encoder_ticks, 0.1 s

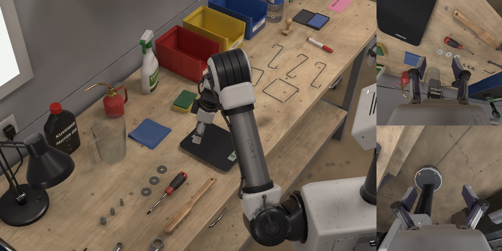R joints 156 0 83 0 -73 0, 564 -248 412, 0 0 -100, 0 -100 0, 96. L joints 144 9 106 -34 -37 94, 551 345 206, 7 22 -97, -95 30 0, 58. Torso joints 755. Camera -672 536 1479, 70 -9 -71, -14 -99 -1
3820,2049,2994,2048,1223,2048,96,3683,2148,3253,1665,1631,3116,58,755

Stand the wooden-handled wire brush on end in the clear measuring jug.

3820,2049,2993,2047,1222,2048,96,3622,2146,3223,1603,1592,3380,58,755
